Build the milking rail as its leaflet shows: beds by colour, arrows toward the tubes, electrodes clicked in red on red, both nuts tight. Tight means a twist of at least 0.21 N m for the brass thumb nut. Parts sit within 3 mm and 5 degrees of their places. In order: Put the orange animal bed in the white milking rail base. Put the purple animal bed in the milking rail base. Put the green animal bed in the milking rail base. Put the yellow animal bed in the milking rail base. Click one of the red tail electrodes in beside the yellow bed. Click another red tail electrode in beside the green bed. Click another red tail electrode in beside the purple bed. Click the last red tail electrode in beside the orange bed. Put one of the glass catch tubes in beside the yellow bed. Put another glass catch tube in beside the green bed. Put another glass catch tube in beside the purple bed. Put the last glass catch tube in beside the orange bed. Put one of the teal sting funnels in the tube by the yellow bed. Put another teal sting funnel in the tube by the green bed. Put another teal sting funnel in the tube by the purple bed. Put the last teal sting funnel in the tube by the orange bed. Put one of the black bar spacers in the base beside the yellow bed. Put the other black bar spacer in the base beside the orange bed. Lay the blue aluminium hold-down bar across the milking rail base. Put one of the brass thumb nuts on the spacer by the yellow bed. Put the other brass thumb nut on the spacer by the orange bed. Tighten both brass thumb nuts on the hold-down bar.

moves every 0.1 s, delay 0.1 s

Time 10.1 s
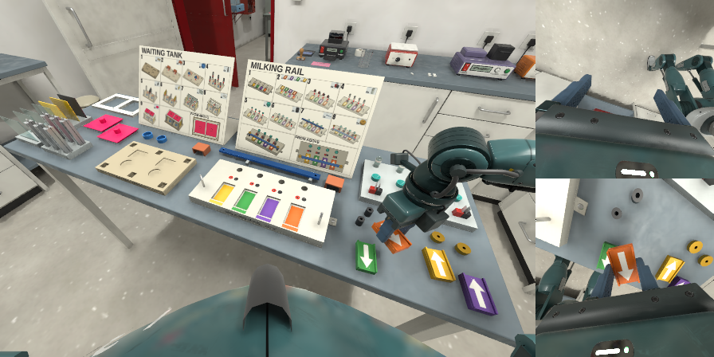C545 R567600311500600500595500533039e628529273 L382568280500600499598500481110e372537210 E500545

R475494510500466501500e483492525
R475495509500466501500e483490523
R476495510500466500500
R477495511500466500500
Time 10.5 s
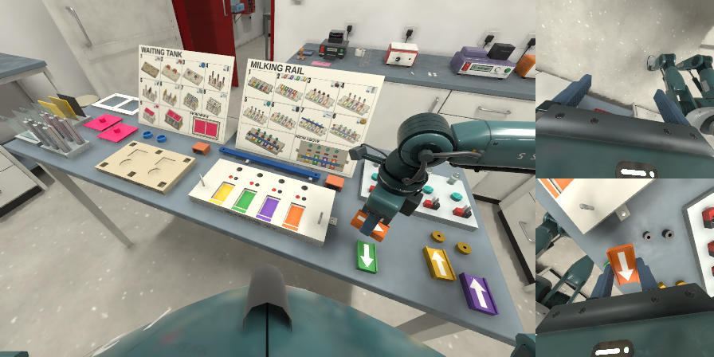C545 R555597316500600500561500579039e621525284 L382568280500600499598500481110e372537211 E500545

R477494510500466500500
R477494509500466501500
R477494509500466500500
R477495509501466500500e481495517
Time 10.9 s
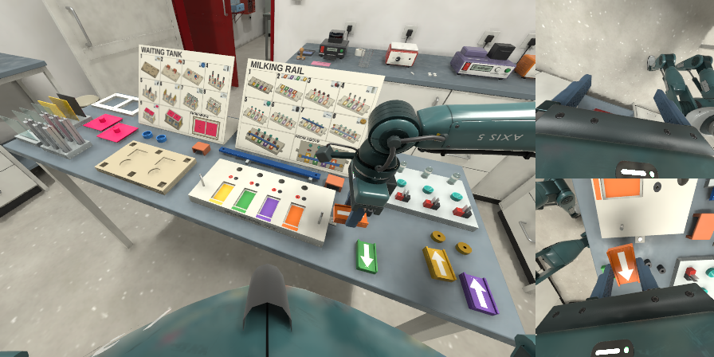C545 R545595321500600500514500599039e613524293 L382568280500600499598500481110e372537211 E500545

R477495509500466500500e481495516
R477495510500466501500e480497515
R476496510500466501500
R476496509500466500500
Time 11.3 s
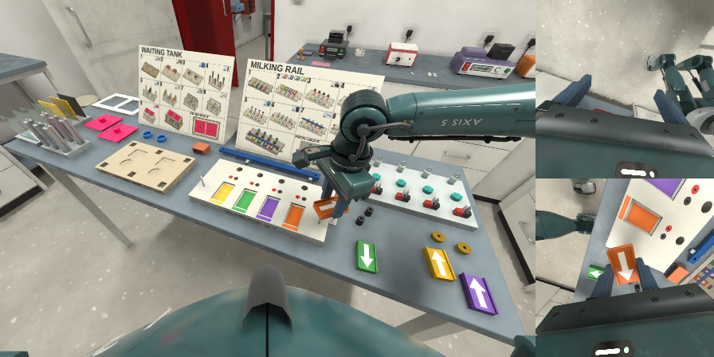C545 R535592325499600500464500593039e604522300 L382568280500600499598500481110e372537211 E500545

R477497509500466500500
R478498509501466500500
R481500508501466500500
R484505508500468500500
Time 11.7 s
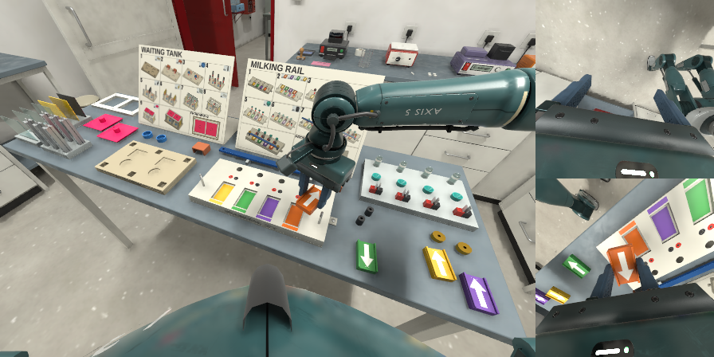C545 R526591328499600499427500569039e595523306 L382568280500600499598500481110e372537211 E500545

R488517506500480500500e486507508
R491528504
R495532502
R499529501500500501500
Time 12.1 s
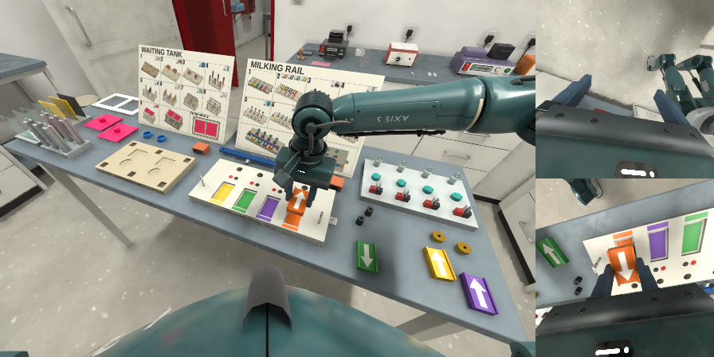C545 R519598331500600500407500537039e589526310 L382568280500600499598500481110e372537211 E500545

R501521500
R501513500
hold
hold
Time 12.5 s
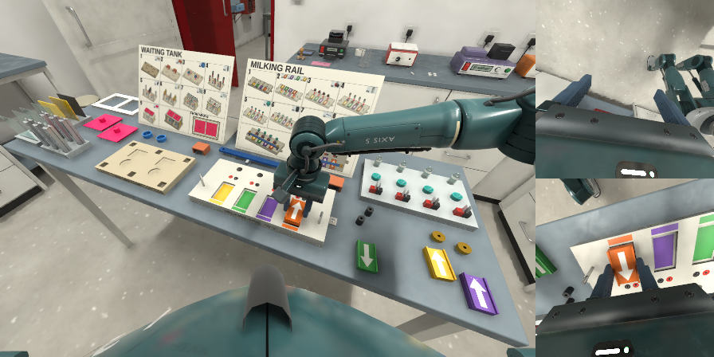C545 R519608332499600500407499537039e589532311 L382568280500600499598500481110e372537211 E500545

hold
hold
R500500500
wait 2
R499500500
R498500500
hold
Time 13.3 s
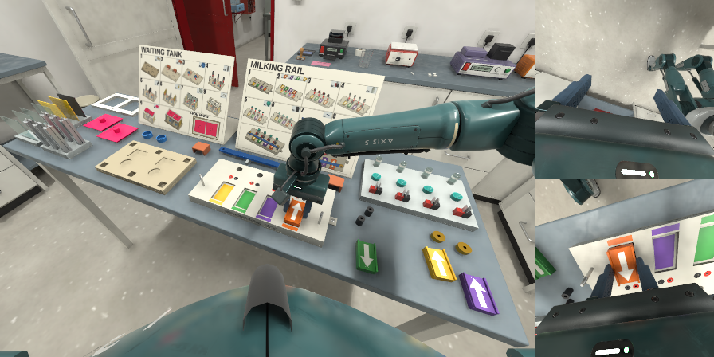C545 R519608332499600500407499537039e588532311 L382568280500600499598500481110e372537211 E500545

R499501500
R500502500
R500503500
R500503500
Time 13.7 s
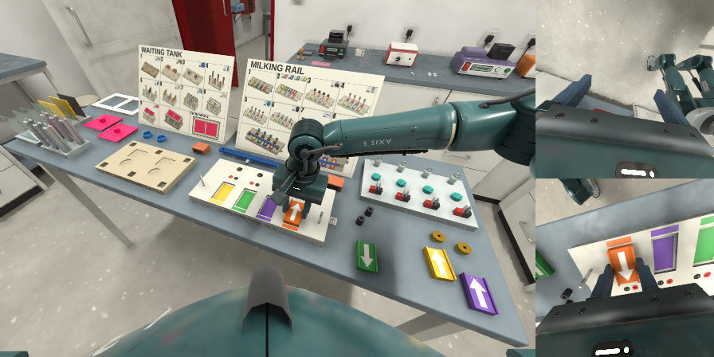C545 R518608332499600500407499537039e588532311 L382568280500600499598500481110e372537211 E500545

R499504499
hold
hold
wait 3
R499500499500499500514
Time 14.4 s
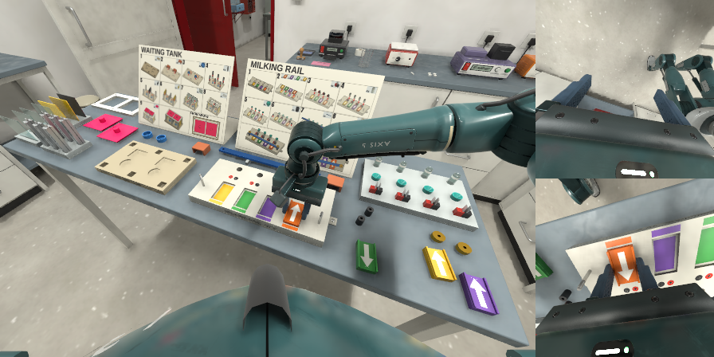C545 R518610332499600500407499537039e588533311 L382568280500600499598500481110e372537211 E500545

R499500499500499500510
hold
hold
R501495500
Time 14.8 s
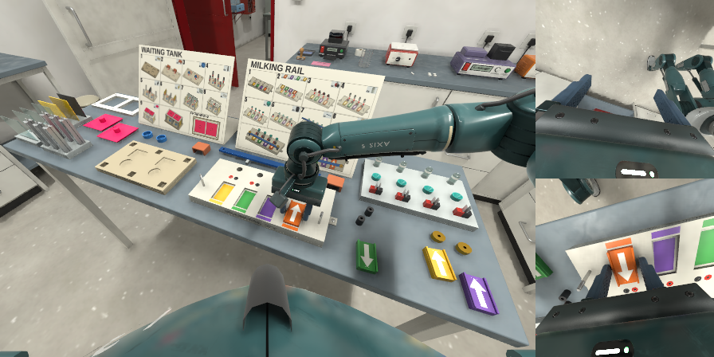C545 R518610332499600500407500537049e588533311 L382568280500600499598500481110e372537211 E500545

R501486500
R504475499500501500497
R511465496500501500507
R518466492500510500500
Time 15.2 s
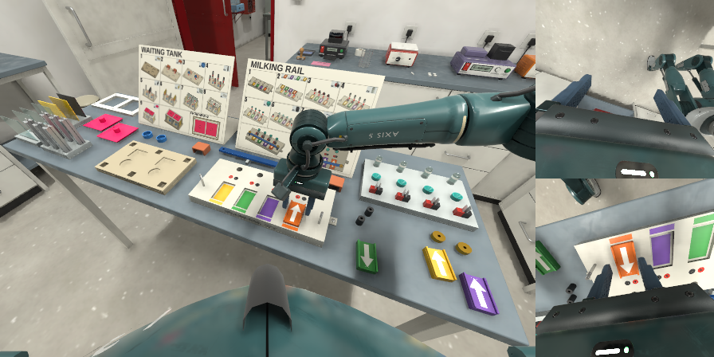C545 R519602331499600500407499537046e589530310 L382568280500600499598500481110e372537211 E500545

R524476488499526500500e523483485
R531489485499538500500
R537498483500542499500
R541504481500543499500
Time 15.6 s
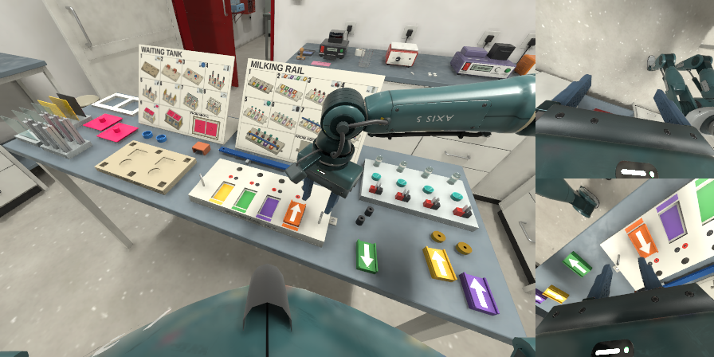C545 R531593326499600500430499571046e600523304 L382568280500600499598499481110e372537211 E500545

R542506479500543500500
R542506478499542500500
R542505479499542500500e534504462
R541504479500542500500
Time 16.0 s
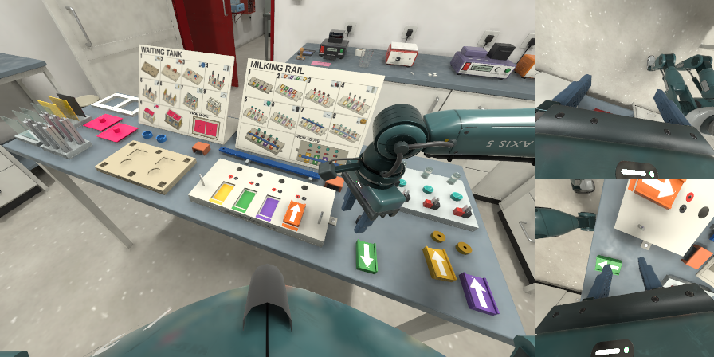C545 R549595317499600500486500599046e616525290 L382568280500600499598499481110e371537211 E500545

R541504479500542500500
R542505479499542500500
R543506479499542499500
R543507478499542499500
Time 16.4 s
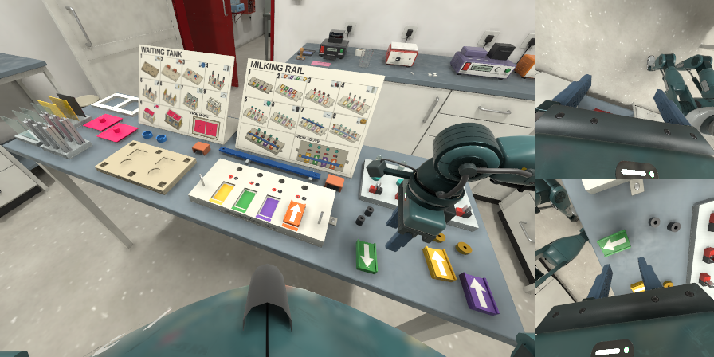C545 R568597307499600501548500588046e629529270 L382568280500600499598499481110e372537211 E500545

R542506479500542499500
R543505479500542500500
R544505479500542500500
R543505478500542499500
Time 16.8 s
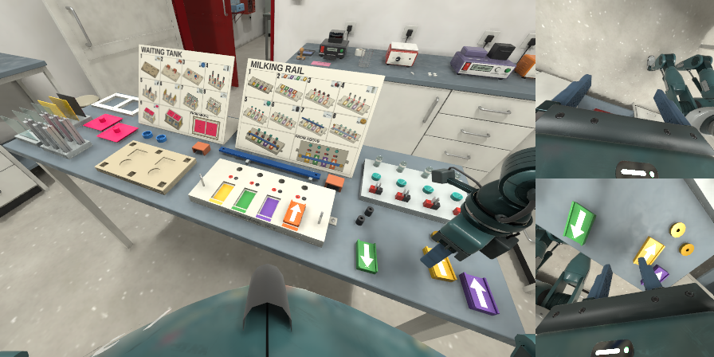C545 R586600298499600501591500542046e636537245 L382568280500600499598499481110e372537211 E500545

R542506479499542499500e494518449
R539510481499539500500
R534515483500533500500
R524520487500522499500
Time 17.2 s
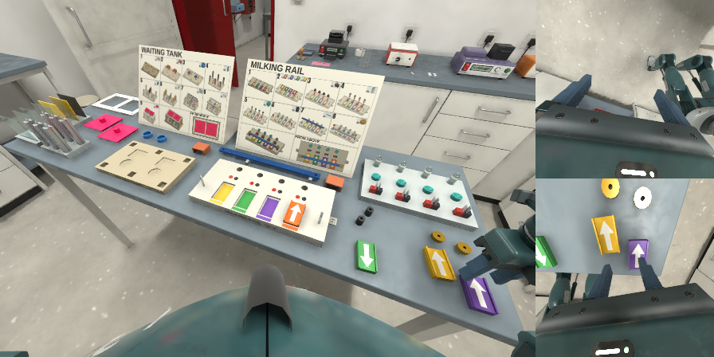C545 R603604289499600500599501483046e634544222 L382568280500600499598500481110e372537211 E500545

R511522495500510499500
R503517500
R500508500
R499502500
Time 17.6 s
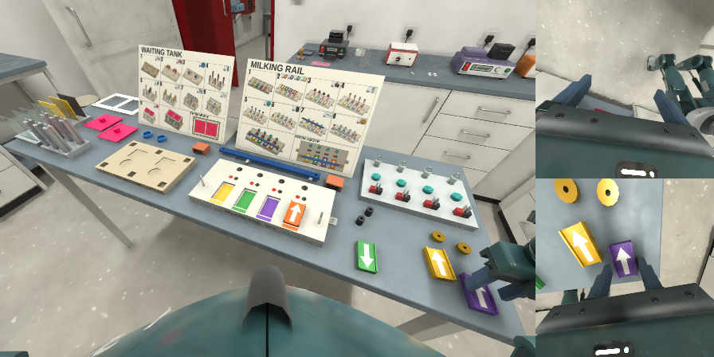C545 R608611287500600500595500469046e632545216 L382568280500600499598500481110e372537210 E500545

hold
hold
hold
R499504501
R499509501
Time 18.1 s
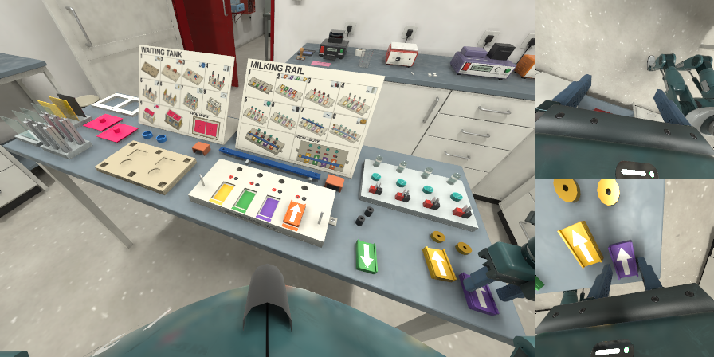C545 R608612287500600501595500469046e632545217 L382568280500600499598500481110e372537211 E500545

R499510500e500503502
R500509500
hold
hold
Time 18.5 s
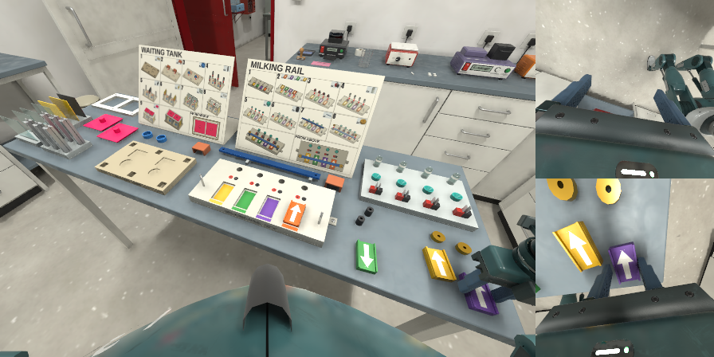C545 R608616287501600501595500470046e632545218 L382568280500600499598500481110e372537211 E500545

hold
R500500500500500500486
hold
hold
hold
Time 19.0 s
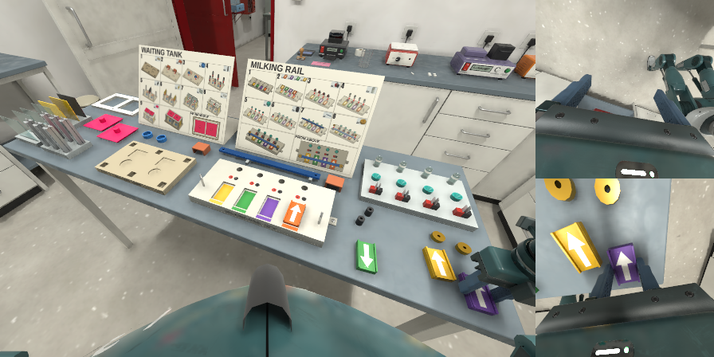C545 R608616287501600501595500470040e632545218 L382568280500600499598500481110e372537211 E500545

R500496500
R500489500
R499483500500500500490
R499482500
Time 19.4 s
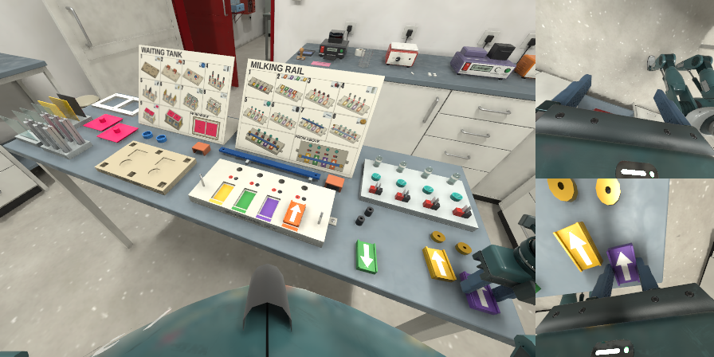C545 R608614287501600501595500470040e632545217 L382568280500600499598500481110e372537211 E500545

R499486500
hold
hold
hold
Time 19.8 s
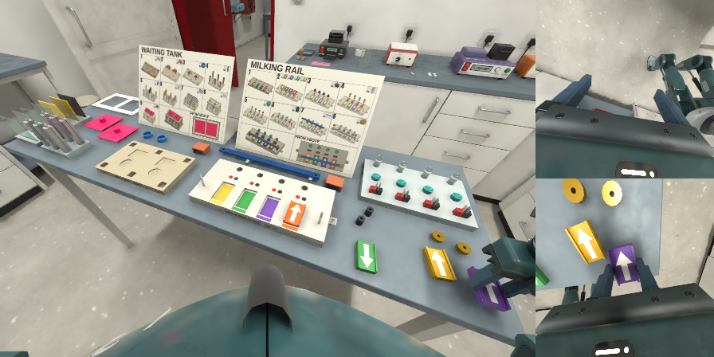C545 R607608287501600501595500470039e632545217 L382568280500600499598500481110e372537211 E500545

hold
hold
R499491501
R495484504
R482483510
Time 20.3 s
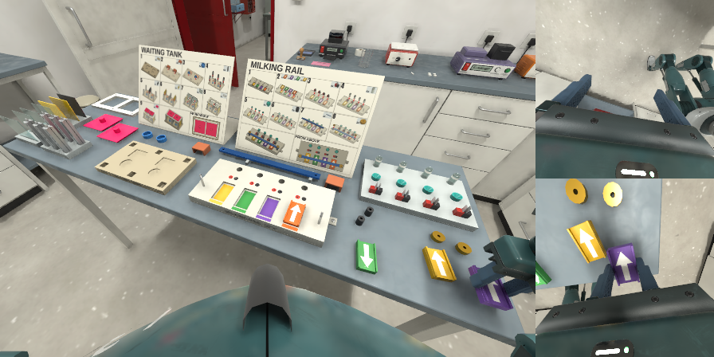C545 R607606287501600501595500469039e632545217 L382568280500600499598500481110e372537211 E500545

R467487516500501500500
R457491522
R453493525
R450494524500501501500
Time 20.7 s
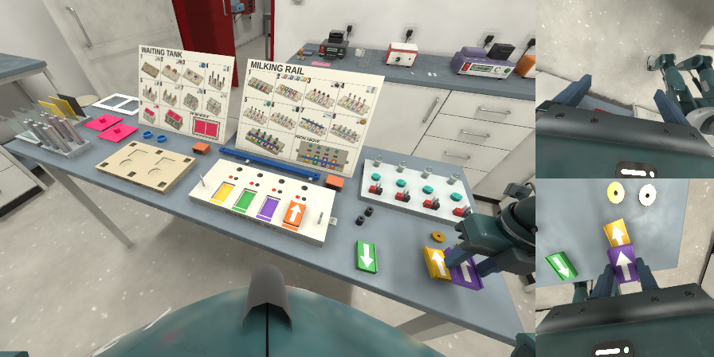C545 R592601295501600501595499469039e635541231 L382568280500600499598500481110e372537211 E500545

R449494523500501501500
R449495523e486477568
R449496524500501501500
R452494525
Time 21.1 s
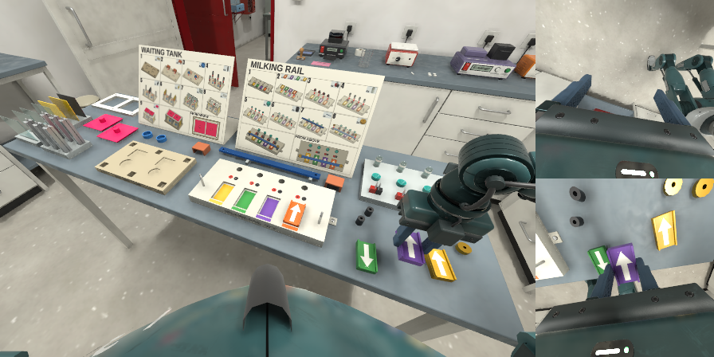C545 R570598305501600500595499468039e633532260 L382568280500600499598500481110e372537211 E500545

R453493525500501500500
R453492525
R452492525501501501500e461486546
R452491523501501501500
